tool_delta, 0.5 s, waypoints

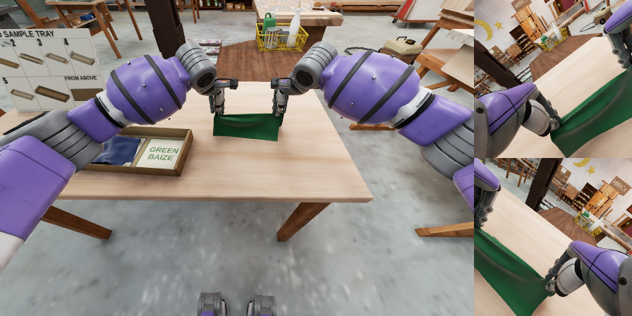R 141 337 479, -2 100 4, -9 -4 100, 0, tips 14 35 125, 22 49 125, 3 49 126, -13 47 121. L -60 337 478, 2 100 4, -9 4 -100, 0, tips 15 -42 123, 22 -50 125, 2 -47 125, -13 -47 122. Base. Camera 1274, 0 79 62, 100 0 0

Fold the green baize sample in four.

R501498462497500500500t505535484i497480490m502489494r500500500 L501500463503500500500t504472485i497519491m503509495r500500500 B500500500
